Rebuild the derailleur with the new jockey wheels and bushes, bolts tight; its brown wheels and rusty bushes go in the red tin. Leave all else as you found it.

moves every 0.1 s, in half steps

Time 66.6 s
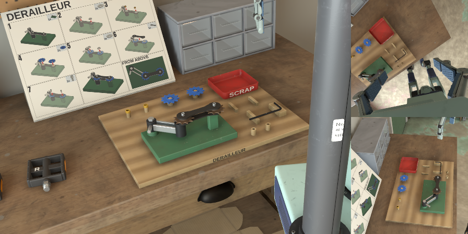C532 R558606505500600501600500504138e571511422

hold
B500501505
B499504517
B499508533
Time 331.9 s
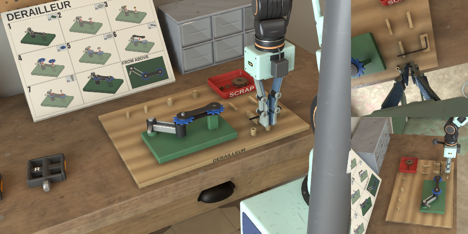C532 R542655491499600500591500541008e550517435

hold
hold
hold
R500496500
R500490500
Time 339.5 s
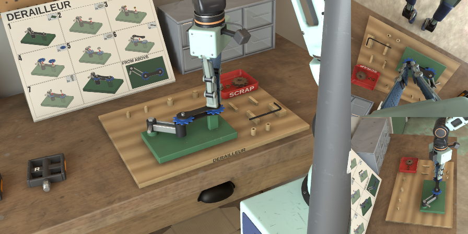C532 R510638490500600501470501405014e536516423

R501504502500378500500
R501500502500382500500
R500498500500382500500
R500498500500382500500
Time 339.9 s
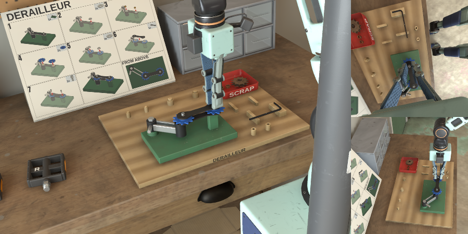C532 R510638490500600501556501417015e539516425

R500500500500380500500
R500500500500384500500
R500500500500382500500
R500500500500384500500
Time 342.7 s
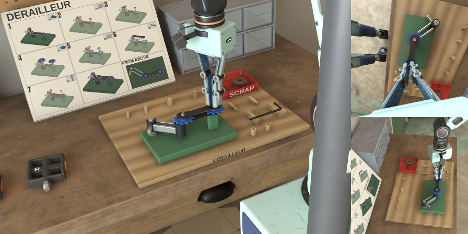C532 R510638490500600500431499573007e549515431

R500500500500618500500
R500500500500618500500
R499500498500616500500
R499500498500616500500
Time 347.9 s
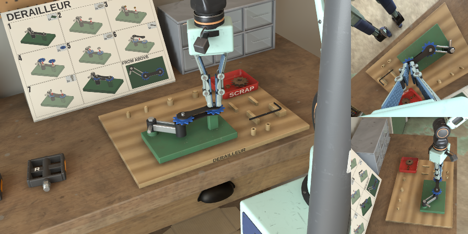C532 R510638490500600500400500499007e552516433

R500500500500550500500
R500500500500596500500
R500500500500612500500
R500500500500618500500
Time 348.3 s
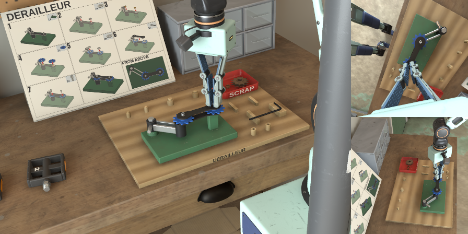C532 R510638490500600500417500555007e550515432

R500500500500618500500
R502500499500614500500
R502500499500616500500
R502500499499618498500
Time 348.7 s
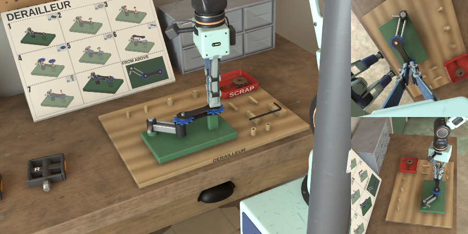C532 R510638490499600501492499600007e547515430

R502500499499616498500
R502500499500616500500
R501500497500618500500
R501500497500614500500
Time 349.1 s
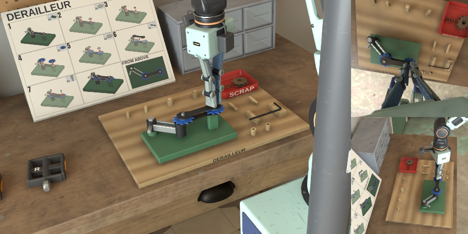C532 R510638490499600501572500569007e545515428

R501500497498618501500
R501500497498618501500
R501500497497618499500e480502490
R501500497499616498500
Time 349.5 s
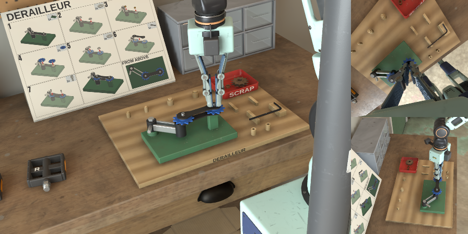C532 R510638490499600501599501486007e541515427

R499500498500616500500
R499500498500616500500
R499500498500616500500
R499500498500618500500
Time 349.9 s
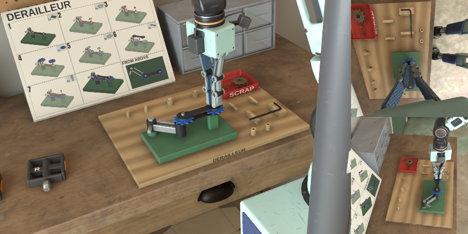C532 R510638490500600501551501414007e538516425

R499500498500618500500
R499500498500618500500
R499500498500618500500
R499500498500608500500
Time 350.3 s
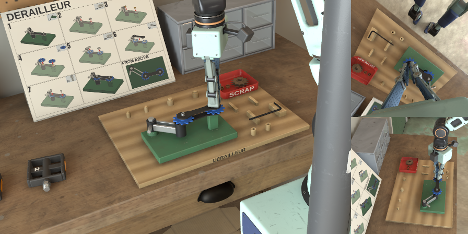C532 R510638490500600501465501406007e535516423

R499500498500566500500
R500500500500520500500
hold
hold
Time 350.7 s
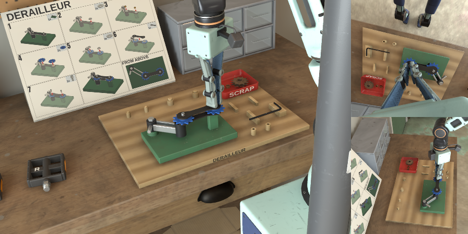C532 R510638490500600501439501421007e534516422

R500500500500450500510
R500500500500402500508
R500500500498384501500
R500500500500382500500
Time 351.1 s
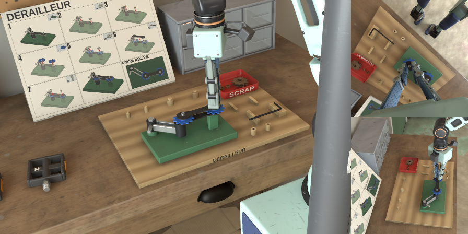C532 R510638490500600500493500400015e536516424

R500500500500382500500
R500500500500384500500
R500500500500382500500
R500500500500384500500
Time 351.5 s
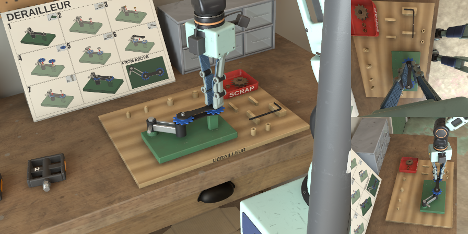C532 R510638490500600501574501433015e540516425

R500500500500382500500
R498500501498382501500
R500500500498384501500
R500500500500384500500
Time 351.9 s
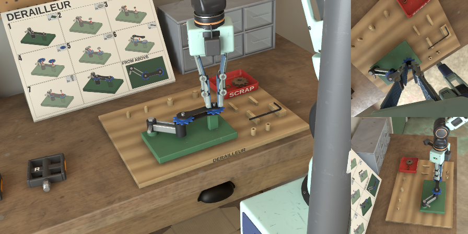C532 R510638490500600500599500516015e542515427

R500500500500384500500
R500502500500382500500
R500502500500384500500
R500500500500382500500
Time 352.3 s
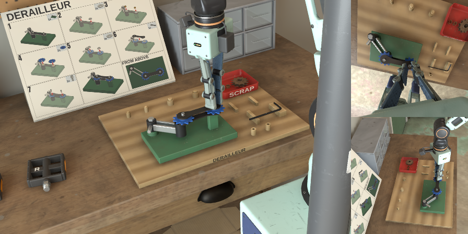C532 R510639490500600501550500587015e545515429

R500500500500382500500
R500500500500382500500
R500500500500382500500
R502500499500384500500
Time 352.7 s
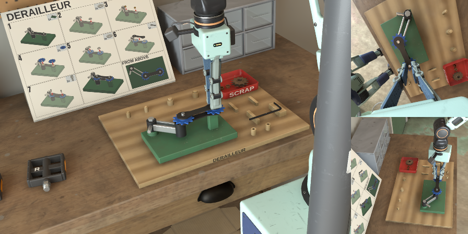C532 R510639490500600501462499593015e548515430

R500500500500386500500
R500500500500384500500
R500500500500384500500
R500500500500390500485
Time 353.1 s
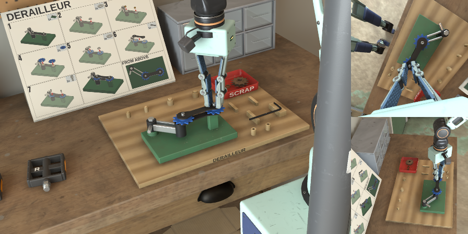C532 R510639490500600501404500529015e551516432

R500500500500432500500
R501500502500476500500
hold
R500500500500510500500
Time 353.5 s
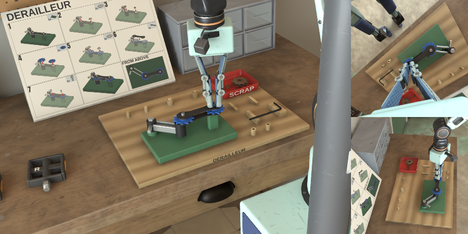C532 R510638490500600501400500499007e552516433

R500500500500550500500
R500500500500594500500
R500500500500614500500
R500500500500618500500
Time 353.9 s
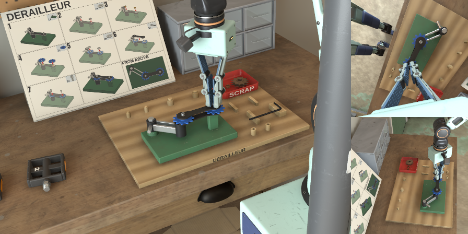C532 R510638490500600501417499555007e550516432

R502500499500618500500
R502500499500616500500
R502500499500618500500
R502500499500616500500
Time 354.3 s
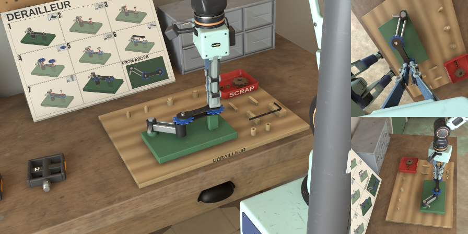C532 R510638490499600501492499600007e547515430

R502500499499616498500
R502500499497618499500
R502500499498618501500
R501500497500616500500
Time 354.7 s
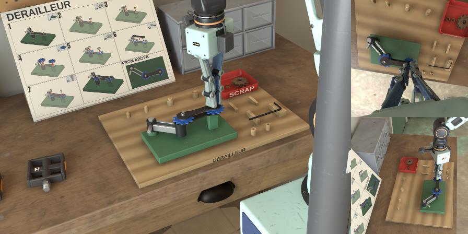C532 R510639490499600500573500569007e545515429

R501500497500616500500
R501500497500616500500e481500490
R501500497500616500500
R501500497499616498500
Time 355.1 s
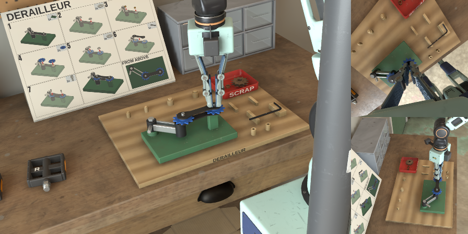C532 R510639490499600501599501486007e541515427

R499500498498616501500
R499500498498616501500
R499500498500618500500
R499500498500618500500
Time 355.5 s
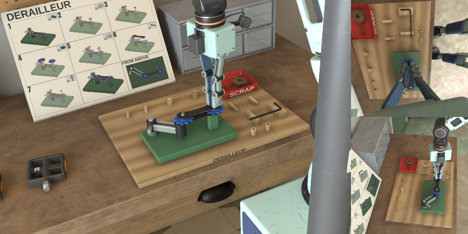C532 R511639490500600501551501414007e538516425

R499500498500616500500
R499500498500618500500
R499500498500618500500
R497500499500606500500
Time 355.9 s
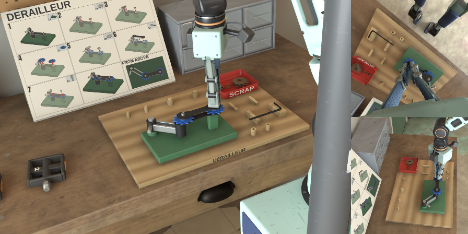C532 R511639490499600501466501406007e535516423

R497500499500568500500
R498500501500522500500
hold
R500500500500500500500
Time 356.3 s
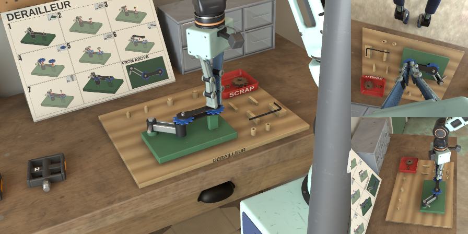C532 R511639490500600501439501421007e534516423

hold
R498500501500492500510
R498500501500450500508
R500500500500406500500
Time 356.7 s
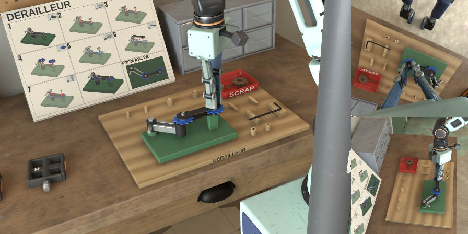C532 R510639490500600501462501408015e534516423

R502500499498388501500
R500500500500384500500
R500500500500384500500
R500500500500382500500
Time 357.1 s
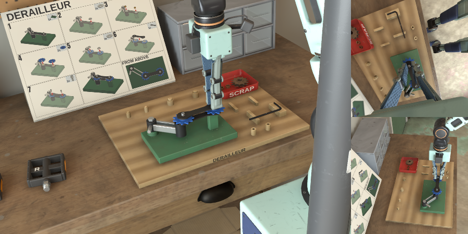C532 R510638490500600501547501412015e538516425

R501500502500382500500
R500500500500382500500
R500500500498382501500
R500500500498382501500
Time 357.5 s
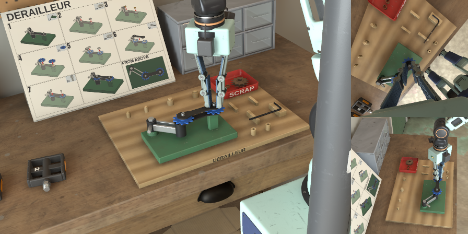C532 R510639490500600500598500482015e541515427

R500500500500382500500
R500500500500380500500
R500500500500384500500
R500500500500384500500
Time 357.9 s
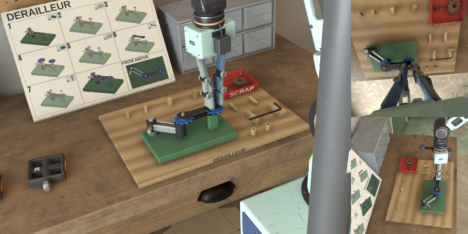C532 R510639490500600501575500566015e544515428

R500500500500382500500
R500500500500384500500
R500500500500382500500
R500500500500390500485
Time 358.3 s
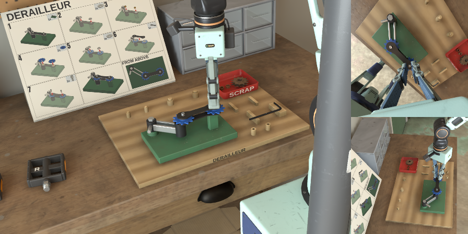C532 R510639490500600501496499600015e547515430

R500500500500434500500
hold
hold
R499500498500508500500
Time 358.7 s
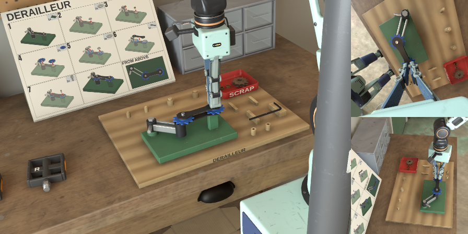C532 R510639490500600501478499598007e547515430

R499500498500550500500
R499500498498594501500
R500500500498612501500
R500500500500618500500
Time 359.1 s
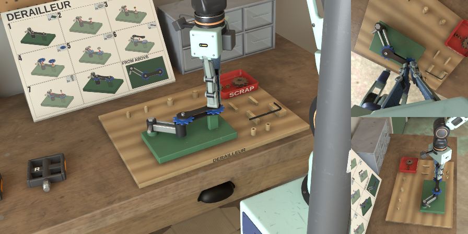C532 R510639490500600500546500589007e546515430

R499500498500616500500
R499500498500618500500
R500500500500616500500
R500500500500618500500
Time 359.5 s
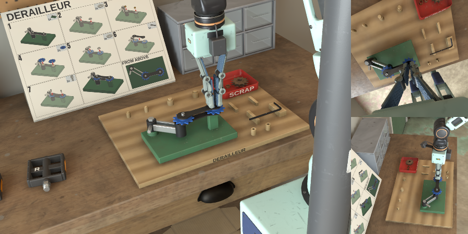C532 R510639490500600501598500519007e543515428

R500500500500618500500
R500500500500614500500
R500500500500620500500
R500500500500620500500e481502488
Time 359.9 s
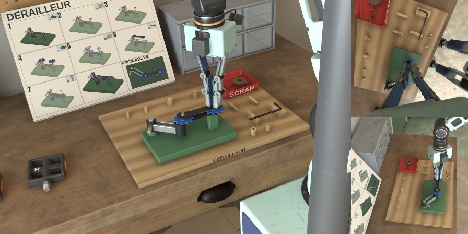C532 R510639490500600501577500436007e540515427

R500500500500618500500
R499500498500616500500
R499500498500616500500
R499500498500616500500
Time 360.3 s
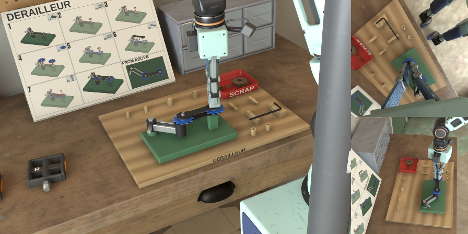C532 R510639490500600501498501400007e537516424

R500500500500618500500
R500500500500608500500
R499500498500568500500
R499500498500524500500
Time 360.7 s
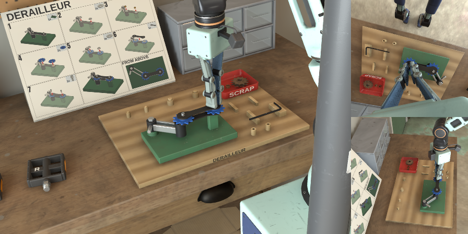C532 R510639490499600501439500421007e534516423

hold
hold
R501500497500500500510
hold
hold
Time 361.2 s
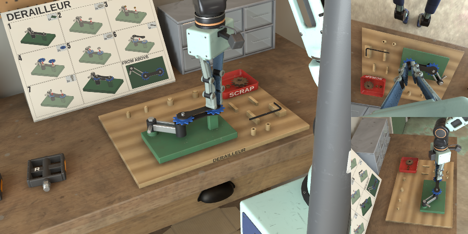C532 R511639490499600501439500421016e534516422

R499500503
hold
hold
hold
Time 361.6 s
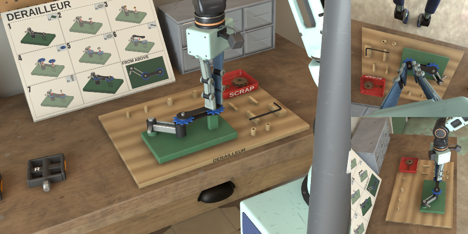C532 R510639490499600501439500421017e534516423

R500490500
R503480501500498500500
R511474502505490507500
R521474505510482516505
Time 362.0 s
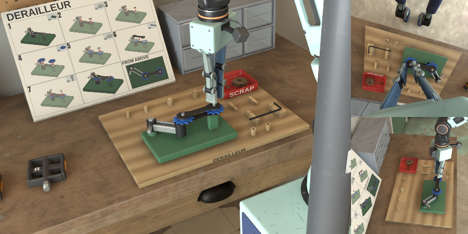C532 R512634491496600503443500418017e537515421

R532484508513472525500
R542496511516464533500
R544504512516462534500
R543508513514464533500
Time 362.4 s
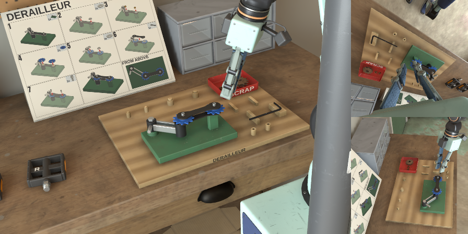C532 R521633493470595511466500406022e550512418

R539512514509464533500
R539518516508462535500
R543524519507462538500
R545530520504460541500
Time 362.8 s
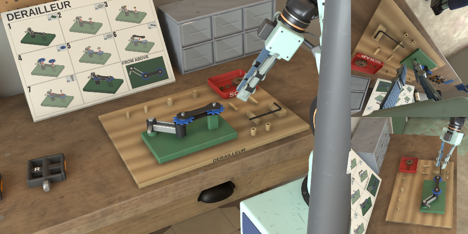C532 R531638496444583503494500400022e552516432

R543534519501458540500
R545540520498458541500
R543540521493460541500
R543540519491460539500
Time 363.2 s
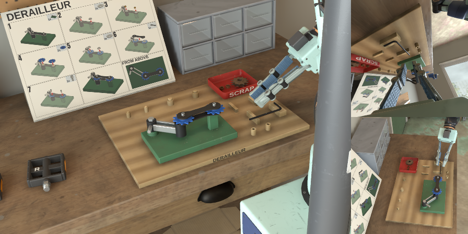C532 R541646501424561480525500403022e559535463

R535534515490466533500
R526528512492474524500
R513516506496486512500
R504506501499494504500
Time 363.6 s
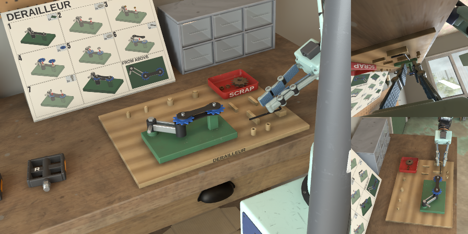C532 R545651503420547463542500409022e568554478

hold
hold
hold
hold
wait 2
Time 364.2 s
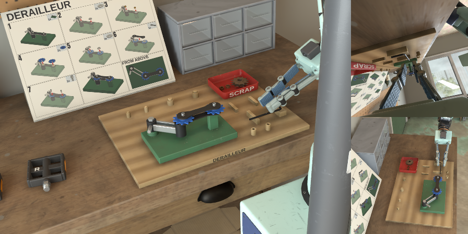C532 R545651503420548463542501409022e568554478

R498514501
R499526503
R499530503
R500524500
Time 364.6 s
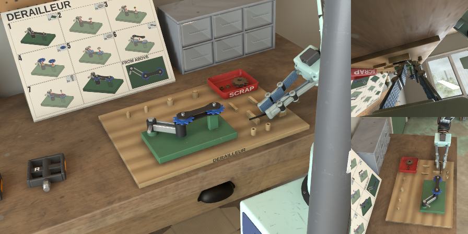C532 R545657503420547463542500409022e569557480

R500514500
R500506500
R500502500
hold
R500500500500500500478
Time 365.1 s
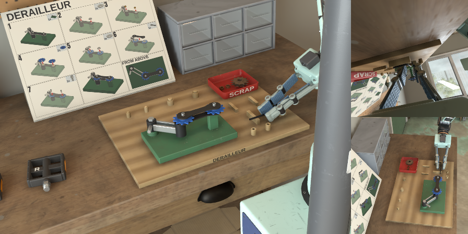C532 R545658503420547463542500409022e569559480

hold
hold
hold
hold
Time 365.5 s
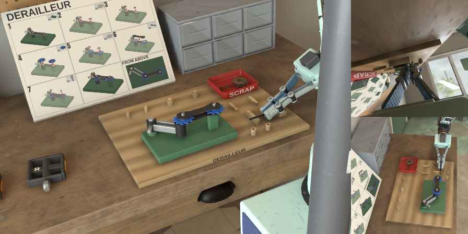C532 R545658503420547463542500409004e569559480

hold
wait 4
R500492500
R500482500499502498500
R495466498504502488500
